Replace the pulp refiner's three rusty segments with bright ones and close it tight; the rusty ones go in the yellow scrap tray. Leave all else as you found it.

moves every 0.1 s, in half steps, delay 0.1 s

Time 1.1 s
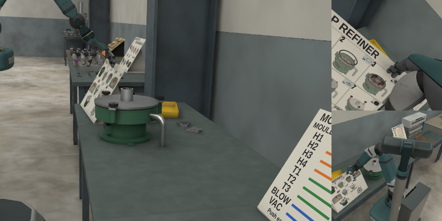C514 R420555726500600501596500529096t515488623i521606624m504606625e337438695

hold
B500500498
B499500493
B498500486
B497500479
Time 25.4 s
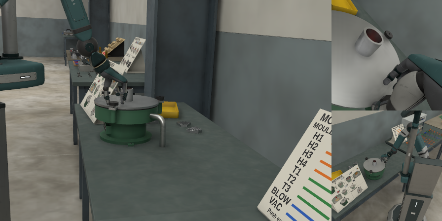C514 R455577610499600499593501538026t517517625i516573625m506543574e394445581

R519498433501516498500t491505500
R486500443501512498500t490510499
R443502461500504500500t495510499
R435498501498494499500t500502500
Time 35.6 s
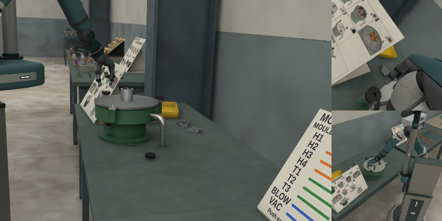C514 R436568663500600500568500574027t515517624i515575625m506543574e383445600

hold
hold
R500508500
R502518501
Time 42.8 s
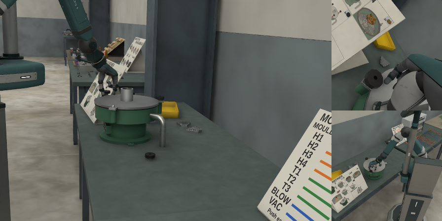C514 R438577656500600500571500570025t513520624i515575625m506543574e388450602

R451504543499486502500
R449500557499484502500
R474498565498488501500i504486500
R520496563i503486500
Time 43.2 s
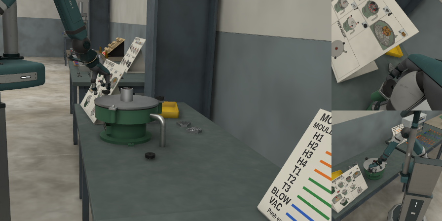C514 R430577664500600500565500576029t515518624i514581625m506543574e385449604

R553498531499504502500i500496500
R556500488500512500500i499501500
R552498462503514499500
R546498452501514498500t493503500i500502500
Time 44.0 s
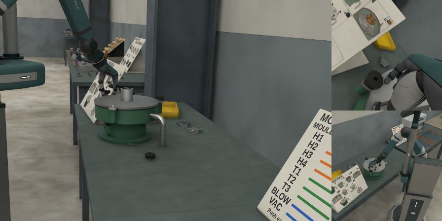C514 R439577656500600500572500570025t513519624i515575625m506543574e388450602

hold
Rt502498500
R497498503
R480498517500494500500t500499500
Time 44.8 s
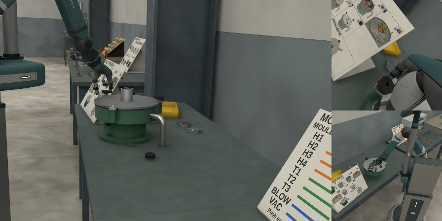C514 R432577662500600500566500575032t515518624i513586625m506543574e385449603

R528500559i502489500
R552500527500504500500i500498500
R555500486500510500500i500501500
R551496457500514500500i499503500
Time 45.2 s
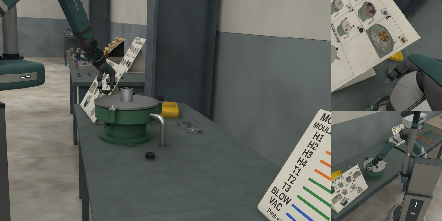C514 R437577670500600499566501575028t520516624i516574625m506543574e387452607

R549498450501514498500t491504500
R517498447503510499500t490511500
R469498446t493512499
R441498475500494500500t499504500
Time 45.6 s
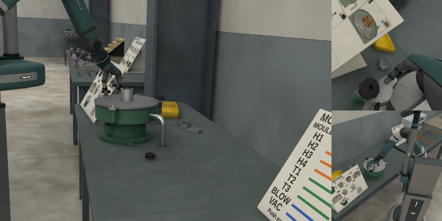C514 R442577660499600500572500569028t514517624i515576625m506543574e389451603

R443500514498488499500t501500500
R452504540498484499500t502498500
R451504550497484501500i503493500
R483502555t501499500i503489500
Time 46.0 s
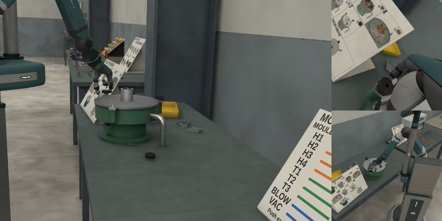C514 R432576663500600500566500575030t514519624i513584625m506543574e385448603

R527498556500498500500i502491500
R552500527502506501500i500499500
R552500487502510501500
R550498459500514500500i499502500
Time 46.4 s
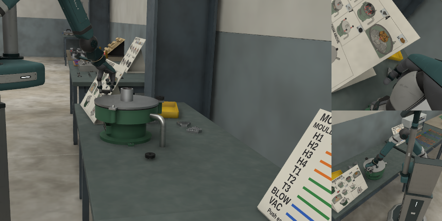C514 R437577670499600500566501575028t520516624i516574625m506543574e386452607

R550500453501512498500t491504500
R519500445501508498500t490510500
R472500443t493512499
R444498472501496498500t498504499
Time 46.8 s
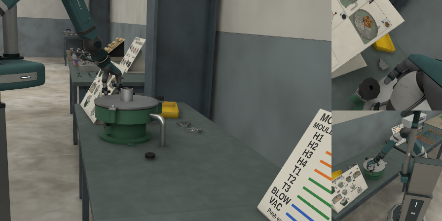C514 R442577660499600500572501570028t514517625i515575625m506543574e389451603

R444500512500488500500t501500500
R450504539499486502500
R452506548497486501500
R483504555500490500500t501499500i503490500
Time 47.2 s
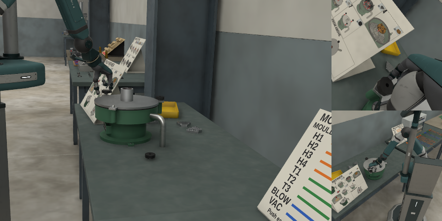C514 R432577662500600500567500575030t514518624i514584625m506543574e385449603

R530502559500496500500i502492500
R554502529499504502500i500498500
R551500484500510500500i499501500
R549496457503514499500
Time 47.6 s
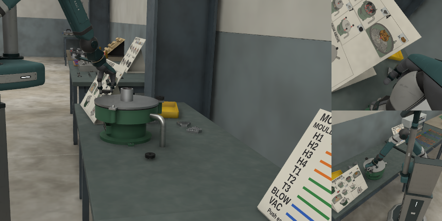C514 R437577670499600499566501575029t520515625i515574625m506543574e387453608

R548498454503514499500t492506500
R521500465503512503500t493512499
R481498473505512506500t497511499
R461496492508510507500t500503500
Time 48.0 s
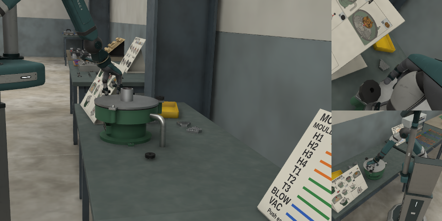C514 R443577662498600501573501569027t514518624i515575625m506543574e390452604

R463498512508508507500t502499500
R478502516506506506500
hold
hold
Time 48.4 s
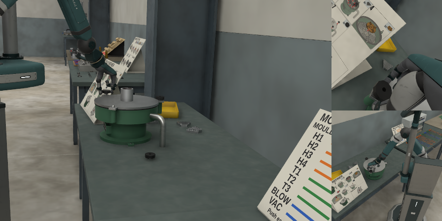C514 R437577664494600506576500565026t515519624i515575625m506543574e387450604

hold
R502500501502502501500
R500498500503506503500
R501498498505508504500
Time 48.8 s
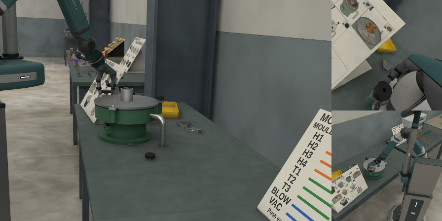C514 R437577664494600507577500564026t515518624i515575625m506543574e387450604

R501498498505508504500t500504500i500495500
hold
Rt500504500i500494500
Rt500503500i500494500
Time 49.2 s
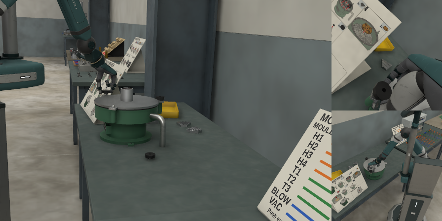C514 R437576664492599510580500560021t515521624i515572625m506543574e387450604

Rt500503500i500499500
Rt500500501
Rt500507499i501490498m500500499
Rt501516496i502481495m500500497
Rt502523493i504475492
R498498499497494497500m500500497
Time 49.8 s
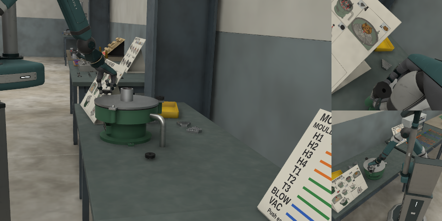C514 R437576664492599510580500560017t515524624i515569625m506543572e387450604

R497498501492486493500t502523493i504475492m500500497
R497496503487474488500m500500497
R495496503484466485500m500500497
R495496503486470485500
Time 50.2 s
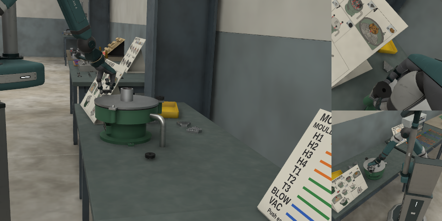C514 R437576664498600503571500570016t515525624i516569626m506543568e387450604

R495494503489478488500t502522494m500500497
R497486501495490496500
R500476500501502503500
R503472499505512506500m500501498
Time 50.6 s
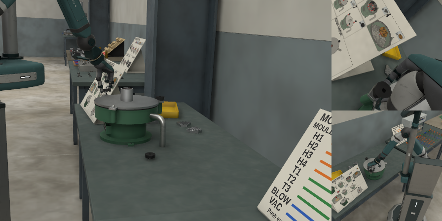C514 R436574664504600496562500579017t515524624i516568625m507543565e386449604

R503476499506514508500
R501486498505510506500
R500494500
hold
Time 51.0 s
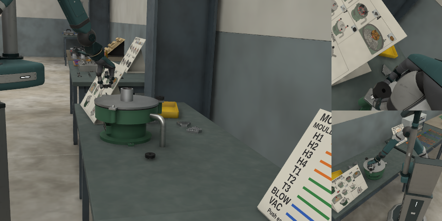C514 R436570664500600500568500574017t515524624i516568625m506544563e384447601

Rt503523493m500501499
R501498498
R500486494
R501476484500502500500
R504478453500508500500
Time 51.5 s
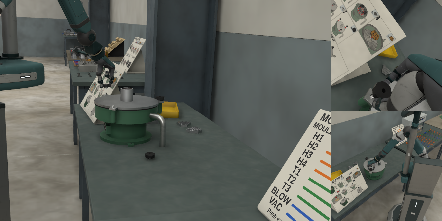C514 R436569663500600500568500574018t516524624i516568625m506545563e383446601

R506490420500514500500
R506500393500520500500
R507504376500522500500
R509506369500526500500
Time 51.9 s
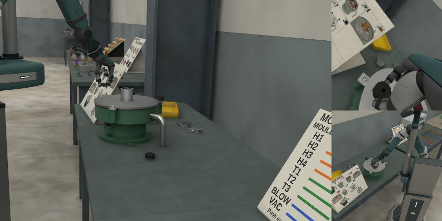C514 R437567649500600500574500567018t516524624i516568625m506545563e381441593

R514506368498528499500
R522508367498530499500
R531508367498532499500
R542510371497534501500
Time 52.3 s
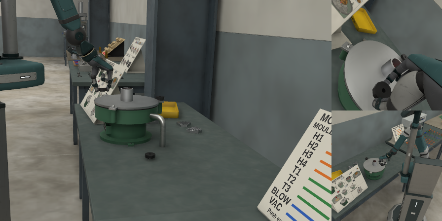C514 R439568623500600501586499552018t516524624i516568625m506545563e381438583

R554506379497534501500
R565504384498532499500
R572504388498532499500
R578512390498530499500
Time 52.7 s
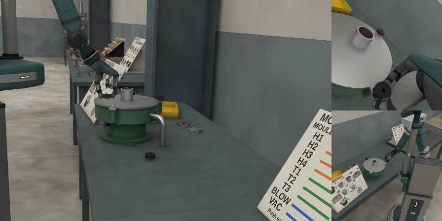C514 R449569600500600501595500530018t516524624i516568625m506545562e385438575

R581524393498528499500
R578546403498524499500
R570568417498520499500
R549594442499512497500
